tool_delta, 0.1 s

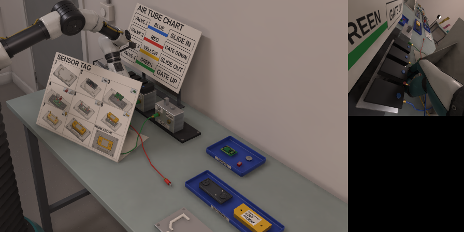R -181 935 1615, 1 100 1, 50 0 -87, 6, tips 12 34 125, 22 55 125, 5 56 125, -10 43 56, -22 41 51. Base. Camera 1858, 2 54 84, 100 -4 0

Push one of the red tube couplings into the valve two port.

R498501500500501497494t510525491i499486494m500487494r500499500l501499501 B500500500
